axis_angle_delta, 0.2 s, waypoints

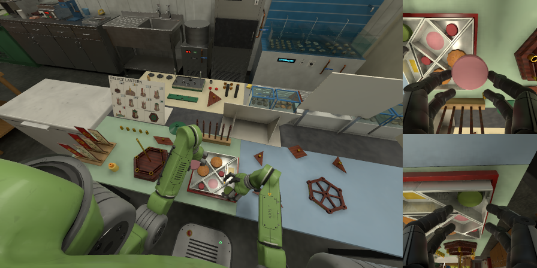R 353 -58 916, -1 48 -88, -100 -2 0, 55, tips 18 -35 147, 18 36 147, -18 35 146, -18 -35 146. L 423 129 1010, 17 0 -99, 0 100 0, 56, tips 18 36 146, 18 -37 147, -18 -33 146, -18 33 146. Base. Camera 104 18 1657, 59 15 -79, 24 -97 0

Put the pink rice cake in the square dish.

right position: 0.2 -0.4 3.3; gripper: 5.4; thumb: 0.0 0.0 0.0; index: 0.0 -0.1 0.0; middle: 0.0 0.0 0.0; ring: 0.0 0.0 0.0
left position: -0.5 -1.9 -1.0; rotation: -0.10 -0.63 0.77 0.4; gripper: 4.0; thumb: 0.0 -0.2 -0.1; index: 0.0 0.4 -0.1; middle: 0.0 0.2 0.0; ring: 0.0 0.0 0.0
base: 0.0 0.0 0.0
